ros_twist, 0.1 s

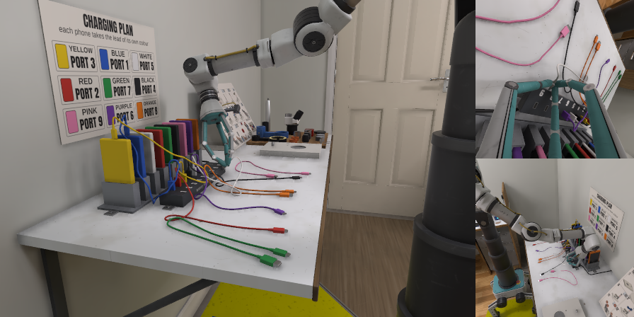R 525 -282 42, -38 39 -84, 0 91 42, 0, tips 0 -11 197, 4 2 198, -3 2 199. Base. Camera 214 562 286, 30 -92 -25, -95 -30 -2

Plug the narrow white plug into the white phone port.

twist: {linear: {x: 0.018, y: 0.003, z: 0.002}, angular: {x: 0.02, y: -0.13, z: -0.11}}
gripper: {position: 0.054}
thumb: {thumb_x: 0.000, thumb_y: 0.000, thumb_z: 0.000}
index: {index_x: 0.000, index_y: 0.000, index_z: 0.000}
middle: {middle_x: 0.000, middle_y: 0.000, middle_z: 0.000}
cmd_vel: {linear: {x: 0.000, y: 0.000}, angular: {z: 0.00}}
